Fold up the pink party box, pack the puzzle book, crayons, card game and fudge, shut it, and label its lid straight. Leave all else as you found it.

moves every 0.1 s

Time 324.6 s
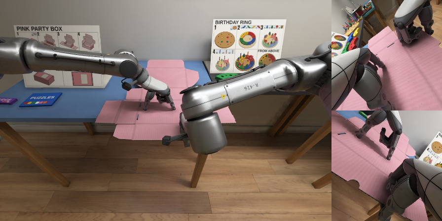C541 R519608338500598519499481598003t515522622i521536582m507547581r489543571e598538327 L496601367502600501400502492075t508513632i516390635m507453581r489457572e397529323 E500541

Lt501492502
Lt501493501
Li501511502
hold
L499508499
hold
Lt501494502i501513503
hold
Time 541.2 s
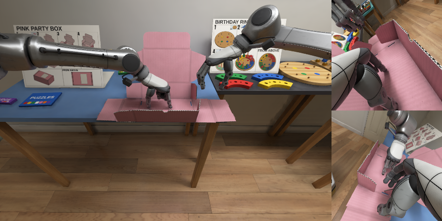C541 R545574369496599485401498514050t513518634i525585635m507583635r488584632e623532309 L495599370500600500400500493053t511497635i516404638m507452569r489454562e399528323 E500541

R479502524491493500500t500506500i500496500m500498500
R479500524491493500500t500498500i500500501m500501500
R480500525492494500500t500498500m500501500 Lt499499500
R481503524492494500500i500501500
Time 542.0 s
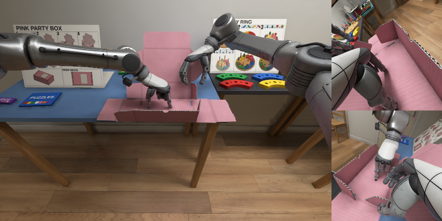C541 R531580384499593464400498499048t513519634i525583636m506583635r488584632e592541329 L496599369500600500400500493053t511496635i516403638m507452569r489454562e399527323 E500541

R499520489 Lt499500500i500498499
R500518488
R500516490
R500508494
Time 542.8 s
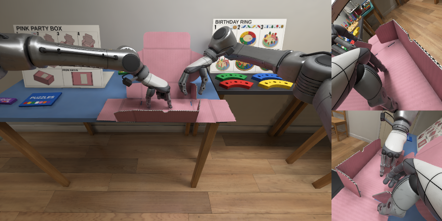C541 R531589380499593464400498499048t513519634i525583636m506583635r488584632e598545327 L496599369500600500400500493053t511497635i516404638m507452569r489454562e399527323 E500541

R501504497500499500500
R502504497
R501504497500499501500
R501505496
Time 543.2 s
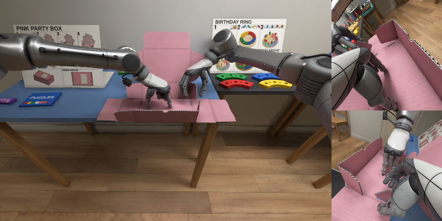C541 R532591378498593465400497497048t513519634i525583636m506583635r488584632e599546327 L496599369500600500400500493053t511497635i516404638m507452569r489454562e399527323 E500541

R502505496499499501500
R502505496
R501504497
R500502498
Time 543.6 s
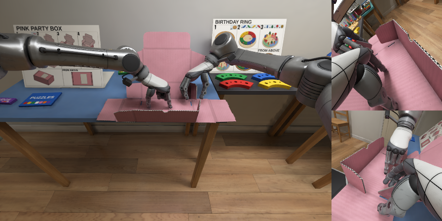C541 R533593377498593464400496497048t513519634i525583636m506583635r488584632e601547326 L496599369500600500400500493053t511497635i516404638m507452569r489454562e399527323 E500541

hold
hold
R500500499501499500500t500502500i500498500m500499500r500498500
R500500499502499501500t501505500i500495500m500496500r500495500
Ri500494500r500495500
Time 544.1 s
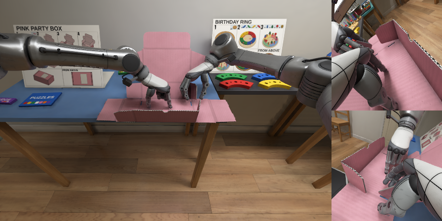C541 R533593377498594465400496496045t514520634i525581636m506582635r488582632e602547326 L496599369500600500400500493053t511497635i516404638m507452569r489454562e399527323 E500541

Rt501504500i500494500m500496500r500494500
R499500500t501503501i500494500m500496501r500494500
Rt500503501i500494500m500496501r500494500
Rt501504500i500494500m500495500r500494500
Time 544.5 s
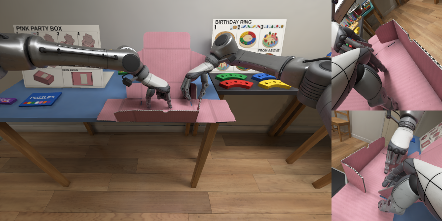C541 R533593377497594465400496496033t514525635i525573636m506576636r489574632e602548326 L496599369500600500400500493053t511497635i516404638m507452569r489454562e399527323 E500541

Rt501506500i500494500m500494500r500494500
Rt501506500i500494500m500494500r500494500
Rt501505500i500494500m500494500r500494500
Rt501505500i500494500m500494500r500494500
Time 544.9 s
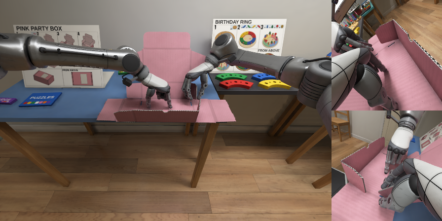C541 R533593377497594465400496496019t515532635i525566636m506569636r489566632e602548326 L496599369500600500400500493053t511497635i516404638m507452569r489454562e399527323 E500541

Rt501505500i500494500m500494500r500494500
Rt501505500i500494500m500494500r500494500
Rt501505500i500494500m500494500r500494500
Rt501505500i500495500m500494500r500495499
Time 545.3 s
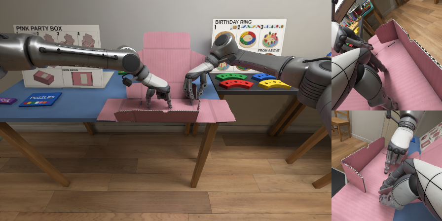C541 R533593377497594465400496496006t516538635i525558636m506561636r489559632e602548326 L496599369500600500400500493053t511497635i516404638m507452569r489454562e399527323 E500541

Rt501505500i500496499m500494499
Rt501506498i499495498m500498499
Rt502517493i498490495m500497497r500497499
Rt503527487i496485493m499494496r500495498
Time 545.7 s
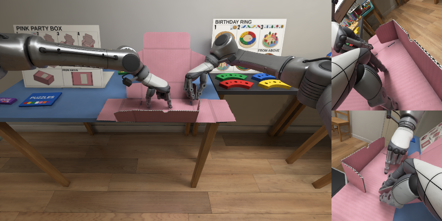C541 R533593377497594465400496496000t517540634i525555635m506557635r488558632e602548326 L496599369500600500400500493053t511497635i516404638m507452569r489454562e399527323 E500541

Rt503529486i496484492m499493496r500494498
Rt503528487
Rt503527488i498482492r501494497
Rt502527488r501493497
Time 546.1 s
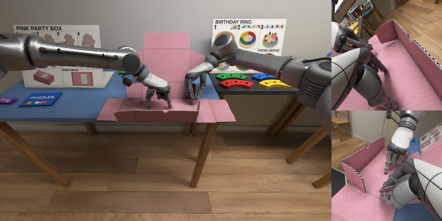C541 R533593377497594465400495496000t517542633i523555635m506557634r488557632e602548326 L496599369500600500400500493053t511497635i516404638m507452569r489454562e399527323 E500541

R499500499501502499500t502527488i498483492
R498500498504504497500t502528487r500494497
R497500497506505496500t502528487
R496501496507506496500t502528488i501482492
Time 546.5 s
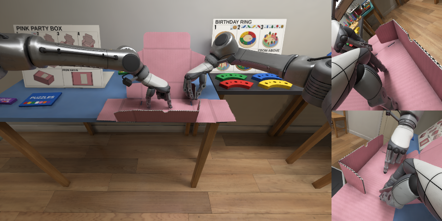C541 R532593377499595470400499500000t517542634i519555635m506556634r489557631e604546325 L496599369500600500400500493053t511497635i516404638m507452569r489454562e399527323 E500541

R497502496507507497500t502527488
R496501497507507497500t501527487
R496501497508507496500t501527487
R495502496508508496500t501527487
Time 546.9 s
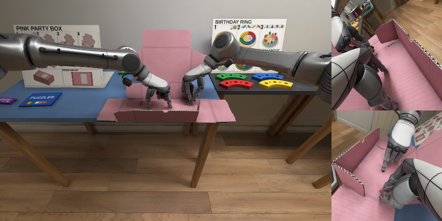C541 R530595376502598480401504510000t517542633i521555635m506557634r489557631e609542321 L496599369500600500400500493053t511497635i516404638m507452569r489454562e399528323 E500541

R496503496508508497500t501527488
R496503496508508497500t500527488m500494497
R496502496508508497500t500527488
R496503496508508498500t500527488
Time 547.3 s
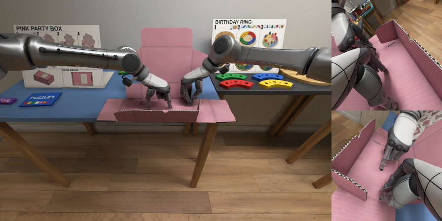C541 R528596375505599491403507522000t517542633i521555635m506557634r489557631e612537318 L496599369500600500400500493053t511497635i516404638m507452569r489454562e399528323 E500541

R497503497508507498500t500527488
R496503498507507498500t500527488
R496503498507507498500t499527488
R497503498506507499500t499527488
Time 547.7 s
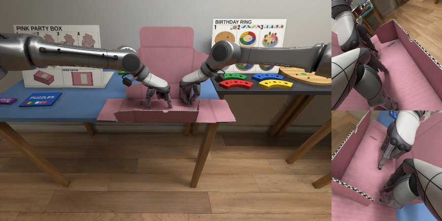C541 R527598375508600502406507533000t517542634i521555635m506556634r489557631e614533316 L496599369500600500400500493053t511497635i516404638m507452569r489454562e399528323 E500541

R498502499504505499500t499527488
Rt499527488
Rt498527488
R500500499501500500500t498527488
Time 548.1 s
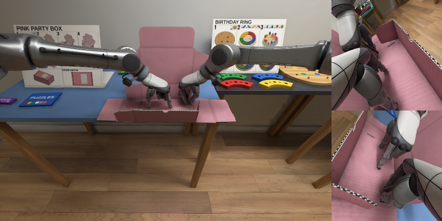C541 R526598375508600505407506537000t517542634i521555635m506556634r489557631e614531316 L496599369500600500400500493053t511497635i516403638m507452569r489454562e399528323 E500541

Rt498527488m500495498
Rt498527488
R500500499t498527488
R500500498502500500500t497527488i500482491
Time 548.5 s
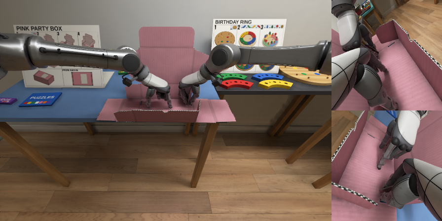C541 R526598375508600505407506537000t517542634i521555635m506556635r489557631e614531316 L496599369500600500400500493053t511497635i516404638m507452569r489454562e399528323 E500541

R500500497504500500500t497527488
R500501497504500500500t497527488i499483492
R499499500499500500500t497527488i499485493
Rt497527488i498488495
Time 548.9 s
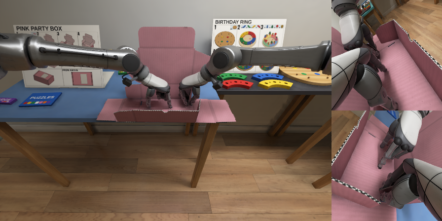C541 R527598374508599508407505536000t517541634i527553635m506556634r489557631e615531315 L495599369500600500400500493053t511497635i516404638m507452569r489454562e399528323 E500541

R499499500t497528488i496493497
Rt497527488i496492497
Rt497527488i496489495
Rt496526488i496486494m500494497
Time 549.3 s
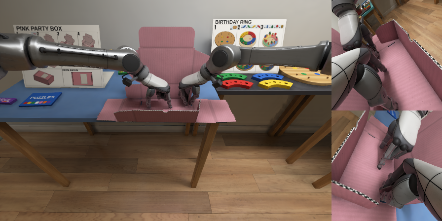C541 R526598374508599507407505536000t517542633i525555636m506557635r489557631e615531315 L496599369500600500400500493053t511497635i516404638m507452569r489454562e399528323 E500541

R500500499t496526488
R501504499502501500500t496526488 Lt499499500i500498499m500499499r500499499
R501508499504501500500t496526488
R501509499504501500500t496526488
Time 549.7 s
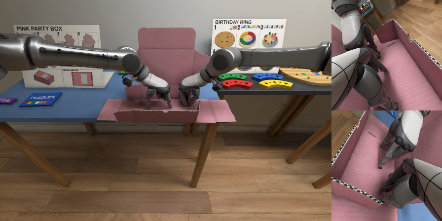C541 R526599374508599511407503537000t517542634i525555635m506556634r489556631e615531315 L496599370500600501400500493053t511496635i516403638m507451568r489453561e399528324 E500541

R502509500503500499500t496526488m500495498
R502510500502500499500t496527488
Rt503529487i496484492m500494497r500497499 L498509499t499500500
Rt503529487m499494496
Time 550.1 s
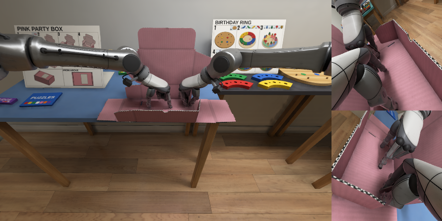C541 R526600375507599514407502537000t517541634i522554635m507556634r489557631e616530315 L496599370500600501400500493053t511496635i516403638m507451568r489453561e399528324 E500541

Rt503529487i497484492
Rt503529487
Rt503529486r500496498
Rt503529486
Rt503529487
Rt503529487
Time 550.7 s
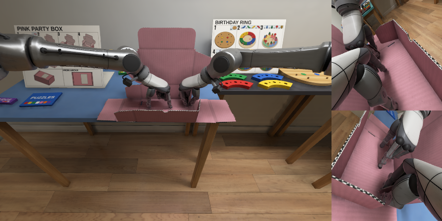C541 R527599375507599514407502537000t517541634i525553635m506556634r489556631e616530315 L496599370500600501400500493053t511496635i516404638m507451568r489453561e400528324 E500541

Rt503529487
Rt503529487
Rt503529487
Rt503529487 L498507499t499500500m500501501
Rt503529487 L494499498t499503500i501495499m500501503r500501503
Rt503529487r500497499 L489491498t498509499i500489498m500502508r500503507
Rt503529487 L482489499499499500500t498512498i500485497m500502509r500501507
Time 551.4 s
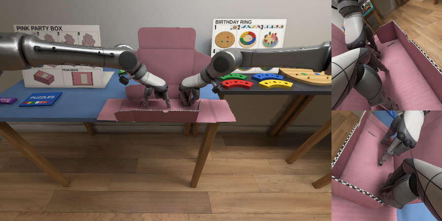C541 R527599375508599514407502537000t517541634i525553635m506555634r488556631e616530314 L492597369500600500400500493061t510503635i516398637m507453574r489456566e398527322 E500541

Rt503529487 L478492499500497500500t499510498m500501508r500501506
Rt503529487 L476497499500497500500i500493498m500499504r500501504
Rt503529487 L475501499499497500500m500499502r500501503e484499489
Rt503529487 L474502499499496500500
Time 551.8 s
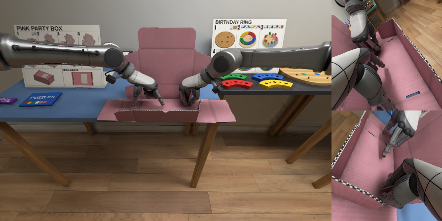C541 R527599375508599514407502537000t517541634i525553635m506555634r488556631e616530314 L482596369500600500401500488074t509510633i516387634m507453580r489457571e390526317 E500541

Rt503529487 L473500500500496500500
Rt503529487 L472500500500497500500
Rt503529487 L472500500500497500500
Rt503529487 L471499500499496500500e484499486
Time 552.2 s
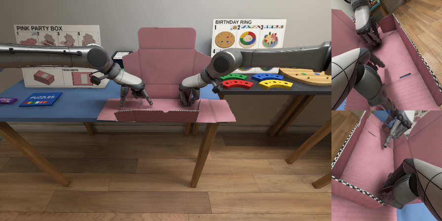C541 R527599375508599514407502537000t517541634i525553635m506555634r488556631e616530314 L469596369501600500401501483074t509510633i516388634m507453580r489456571e382527311 E500541

Rt503529487 L469499499499496501500
Rt503529487 L468500498500496501500
Rt503529487 L467501497500495500500
Rt503529487 L467500498499495500500
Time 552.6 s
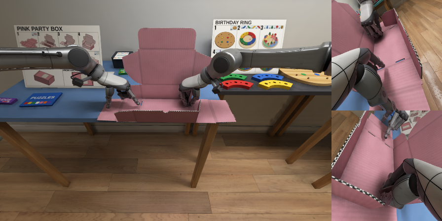C541 R527600375508599514407502537000t517541634i525553635m506555634r488556631e616530314 L455596368501600500403501476074t509510633i516388634m507453580r489456571e373527303 E500541

Rt503529487 L467500501499496500500e488500485
Rt503529487 L469500508498496500500
Rt503529487 L472500514496495500500
Rt503529487r500496498 L475501519494495499500
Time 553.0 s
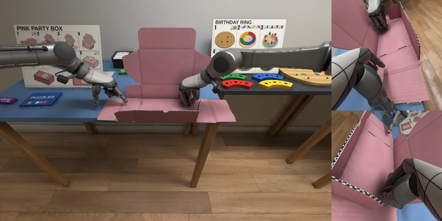C541 R527599375508599514407502537000t517541634i525553635m506555634r488556631e616530314 L442596372502600495405501469074t509510633i516388634m507453580r489456571e369528298 E500541

Rt503529487 L479501522493496498500
Rt503529487 L486501524494496498500
Rt503529487 L493501526495497499500
Rt503529487 L498501526496498499500e519507523
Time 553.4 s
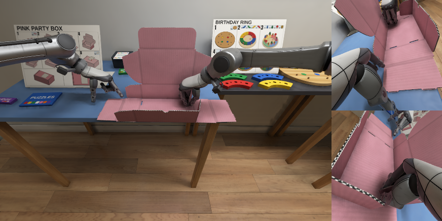C541 R527599375508599514407502537000t517541634i525553635m506555633r488556631e616530314 L436597383506599486406501465074t509510633i516388634m507453580r489456571e373532304 E500541

Rt503529487 L502501524496498499500
Rt503529487 L509502519497498500500
Rt503529487 L515504513
Rt503529487 L519503506
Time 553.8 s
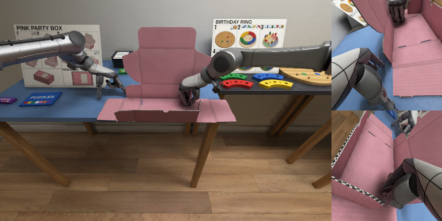C541 R527599374508599514407502537000t517541634i525553635m506555633r488556631e616530314 L440598390507598483407500463074t509510633i516388634m507453580r489456571e380534312 E500541

Rt503529487 L520502500
Rt503529487 L513501498
Rt503529487
Rt503529487
Rt503529487
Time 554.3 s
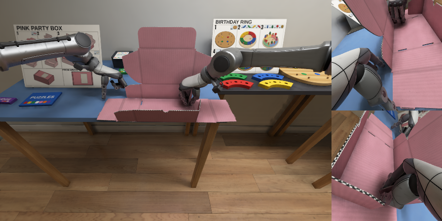C541 R527599375508599514407502537000t517541634i525553635m506555633r488556631e616530314 L445598390507598483407500463074t509510633i516388634m507453580r489456571e382534313 E500541

Rt503529487
Rt503529487
Rt503529487 L502500500
Rt503529487 L503500501
Rt503529487
Rt503529487
Rt503529487
Rt503529487
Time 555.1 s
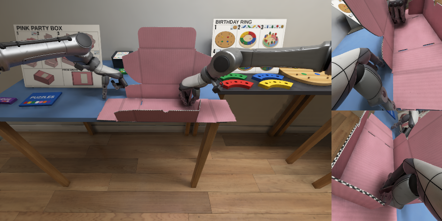C541 R527599375508599514407502537000t517541634i525553635m506555633r488556631e616530314 L445598390507598483407500463074t509510633i516388634m507453580r489456571e382534314 E500541

Rt503529487 L501497499
Rt503529487 L501492497
Rt503529487 L500490494
Rt503529487 L499493490e495493494
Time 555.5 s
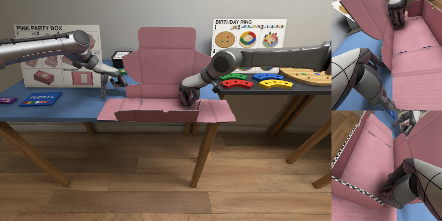C541 R527599374508599514407502537000t517541634i525553635m506555633r488556631e616530314 L445596388507598483407500463074t509510633i516388634m507453580r489456571e381533313 E500541

Rt503529487 L499495486501500500500e492492491
Rt503529487 L500496482502500500500
Rt503529487 L501498480503500500500
Rt503529487 L502499481503500500500
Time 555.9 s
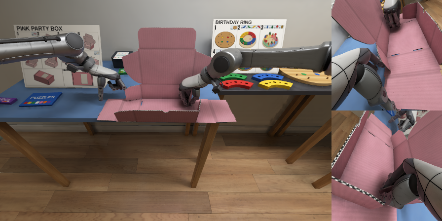C541 R527600375508599514407502537000t517541634i525553635m506555633r488556631e616530314 L445595381506599487407501462074t509510633i516387634m507453580r489456571e376530307 E500541

Rt503529487 L505499482503500500500
Rt503529487 L507499482503500499500
Rt503529487 L509500483504500499500
Rt503529487 L512500485505500499500i501501500
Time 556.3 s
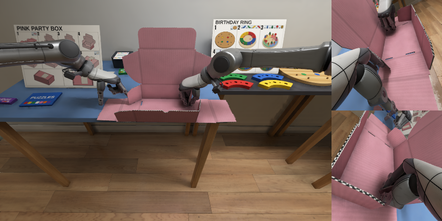C541 R527600375508599514407502537000t517541634i525553635m506555633r488556631e616530314 L448595374507599493408504462074t509510633i516388634m507453580r489456571e371528301 E500541

Rt503529487 L514500486505500500500e498493494
Rt503529487 L516500488505500500500e500492497
Rt503530487 L518500490505500500500e501495499
Rt503529487 L519500492504500500500i501498500e504495502
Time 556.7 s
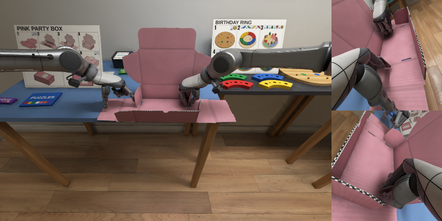C541 R527599375508599514407502537000t517541634i525553635m506555633r488556631e616530314 L455595369507600500408507462073t509510633i516389634m507453580r489456571e371525299 E500541

Rt503530487 L520499494504500501500
Rt503530487 L520498497503500501500i501498500
Rt503530487 L519498499503500501500
Rt503530487 L518499502
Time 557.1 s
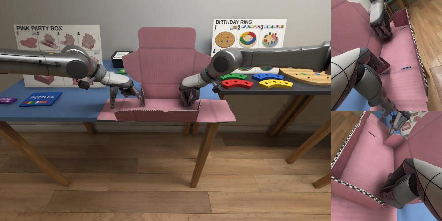C541 R527599375508599514407502537000t517541634i525553635m506555633r488556631e616530314 L463594369506600505408507462073t509510633i517389635m507453580r489456571e374522301 E500541

Rt503530486 L517501503502500500500
Rt503530487 L516501505503500501500i501497499
Rt503530487 L515501505
Rt503530487 L512500506502500500500i500496499
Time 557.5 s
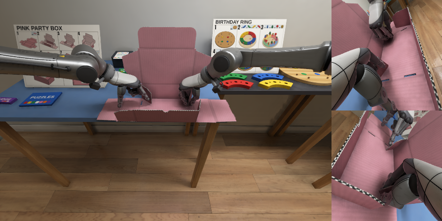C541 R527599375508599514407502537000t517541634i525553635m506555633r488556631e616530314 L469594371505600508408507462073t509510633i518389635m507453580r489456571e378521305 E500541

Rt503530487 L509501506502500500500
Rt503530487 L508501506
Rt503530486 L507500505i499498499
Rt503530486 L505500505e507498506
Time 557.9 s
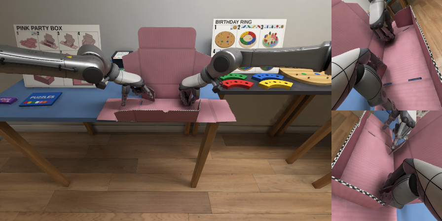C541 R527599375508599514407502537000t517541634i525553635m506555633r488556631e616530314 L472595373505599509408508463074t509510633i517387634m507453580r489456571e380522308 E500541

Rt503530487 L503500503
Rt503530487
Rt503530487 L499499498
Rt503530487 L495499494i499500500
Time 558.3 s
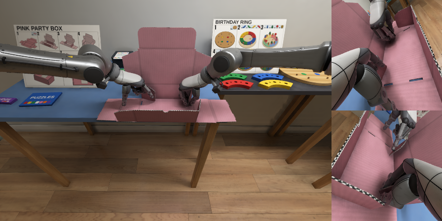C541 R527599375508599514407502537000t517541634i525553635m506555633r488556631e616530314 L472595373505599509408508463075t509510633i517386634m507453580r489456571e381521308 E500541

Rt503530486 L490499490499500500500i499502500
Rt503530486 L485499490498500500500i499503501
Rt503530487 L483500491498500499500i500503501
Rt503530487 L483499492497500499500i500503501
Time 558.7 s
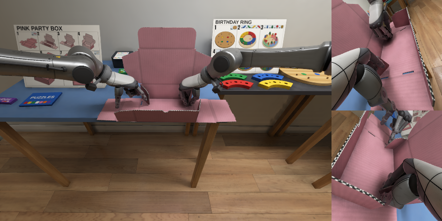C541 R527599375508599514407502537000t517541634i525553635m506555633r488556631e616530314 L465595369506600507408508462073t509510633i516390635m507453580r489456571e376521303 E500541

Rt503530487 L482499495497500499500
Rt503530486 L482499498497500499500i500498500
Rt503530487 L481500500497500499500i500497499
Rt503530487 L482500503496501499500i500497499
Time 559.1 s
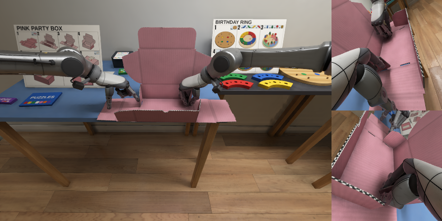C541 R527599375508599514407502537000t517541634i525553635m506555633r488556631e616530314 L457594368508600503408508462073t509510633i516389634m507453580r489456571e371523299 E500541

Rt503530486 L483500506496501499500
Rt503530486 L485500507495500500500e501503503
Rt503530486 L489500506496500501500
Rt503530487
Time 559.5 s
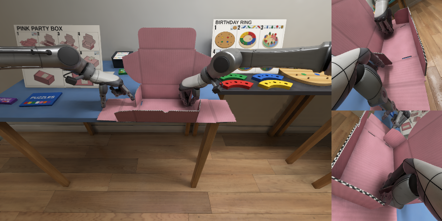C541 R527600375508599514407502537000t517541634i525553635m506555633r488556631e616530314 L451595371508600497407506463074t509510633i516388634m507453580r489456571e370525299 E500541

Rt503530487
Rt503530487
Rt503530486
Rt503530486
Rt503530486
Rt503530487
Rt503530487
Rt503530487
Rt503530486
Rt503530486
Rt503530486
Rt503530487
Rt503530487
Rt503530487
Rt503530486
Rt503530486
Rt503530486
Rt503530487
Rt503530487
Rt503530487
Rt503530486
Rt503530486
Rt503530486
Rt503530487
Rt503530487
Rt503530487
Rt503530486
Rt503530486
Rt503530486
Rt503530487
Rt503530487
Rt503530487
Rt503530486
Rt503530486
Rt503530486
Rt503530487
Rt503530487
Rt503530487
Rt503530486
Rt503530486
Rt503530486
Rt503530487
Rt503530487
Rt503530487
Rt503530486
Rt503530486
Rt503530486
Rt503530487
Rt503530487
Rt503530487
Rt503530486
Rt503530486
Rt503530486
Rt503530487
Rt503530487
Rt503530487
Rt503530486
Rt503530486
Rt503530486
Rt503530486
Rt503530487
Rt503530487
Rt503530487
Rt503530486
Rt503530486
Rt503530486
Rt503530486
Rt503530487
Rt503530487
Rt503530487
Rt503530486
Rt503530486
Rt503530486
Rt503530486
Rt503530487
Rt503530487
Rt503530487
Rt503530486
Rt503530486
Rt503530486
Rt503530486
Rt503530487
Rt503530487
Rt503530487
Rt503530486
Rt503530486 L499500499
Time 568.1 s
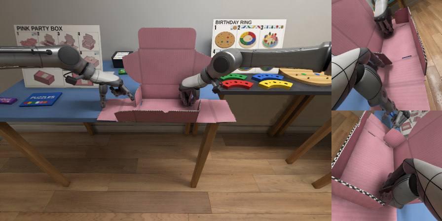C541 R527600375508599514407502537000t517540634i525553634m506555633r488556631e616530314 L451595371508600497407506463074t509510633i516388634m507453580r489456571e370525299 E500541

Rt503530486 L493500495501501501500
Rt503530487 L486500489502503502500
Rt503530487 L483501486502504502500
Rt503530487 L483500486502505502500
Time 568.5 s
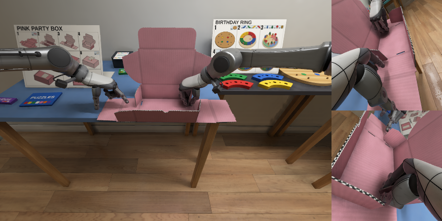C541 R527600375508599514407502537000t517540634i525553634m506555633r488556631e616530314 L445595366505600500406505467074t509510633i516388634m507453580r489456571e367526294 E500541

Rt503530486 L484499483502507503500
Rt503530486 L485499480503508503500
Rt503530486r501497499 L485500476503510503500
Rt503530486 L486500474502511503500
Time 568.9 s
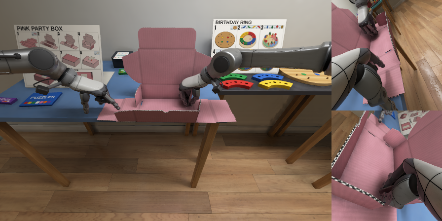C541 R527600375508599514407502537000t517541634i525553634m506555633r489556631e616530314 L437595357501600504402502480074t509510633i516388634m507453580r489456571e362526286 E500541

Rt503530487 L491499472502508503500e492496481
Rt503530487 L495499470503505502500e492494478
Rt503530486 L499500470503502501500
Rt503530486 L502502473502500500500
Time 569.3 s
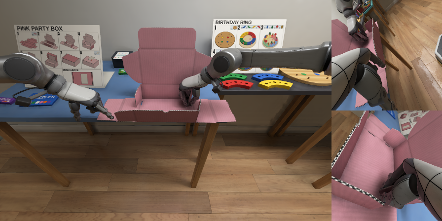C541 R527599375508599514407502537000t517540634i525553634m506555633r489556631e616530315 L435595345499600509401500486074t509510633i516388634m507453580r489456571e357524275 E500541

Rt503530486 L510503482501500500500
Rt503530486 L518504492
Rt503530487 L521505499
Rt503530487 L519505502500500500500
